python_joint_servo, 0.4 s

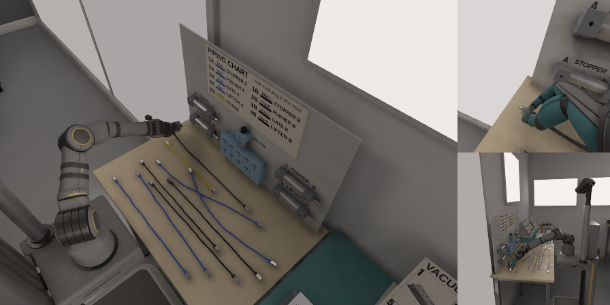R joints 114 -61 127 87 102 26 -23, 577 319 36, 4 47 -88, 99 -10 0, 1, tips 14 28 104, 14 47 105, 5 37 53. Torso joints 567. Base. Camera 106 -616 1058, 43 49 -75, 76 -65 1
arm.servo_j([1.996, -1.071, 2.225, 1.512, 1.781, 0.454, -0.409])
arm.gripper.move(0.001)
arm.move_thumb(0.014, 0.028, 0.104)
arm.move_index(0.014, 0.047, 0.105)
arm.move_middle(0.005, 0.037, 0.053)
torso.move(0.567)
base.move(0.000, 0.000, 0.000)

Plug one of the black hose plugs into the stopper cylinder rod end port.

arm.servo_j([1.844, -1.027, 2.100, 1.649, 1.526, 0.356, 0.044])
arm.gripper.move(0.000)
arm.move_thumb(0.015, 0.040, 0.101)
arm.move_index(0.016, 0.036, 0.101)
